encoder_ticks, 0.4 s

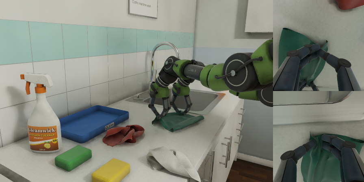R joints 12 25 80 10 -70 164, 664 -331 16, -5 0 -100, -100 -6 5, 14, tips 0 -15 143, 12 16 146, -12 16 146. L joints -34 49 42 -23 -58 -141, 697 -145 45, 0 -1 -100, 100 -2 0, 0, tips 0 4 142, 12 -5 144, -12 -7 145. Torso joints 680. Base. Camera 285 687 381, 52 -82 -24, -84 -54 1
2186,2336,2960,2160,1254,3912,14,0,-15,143,12,16,146,-12,16,146,1665,2611,2529,1781,1385,444,0,0,4,142,12,-5,144,-12,-7,145,680,0,0,2048

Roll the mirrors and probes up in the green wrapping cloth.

2188,2337,2951,2162,1251,3912,15,0,-17,145,12,15,146,-12,15,146,1665,2612,2527,1781,1385,444,0,0,-11,133,12,6,139,-12,8,138,679,0,0,2048
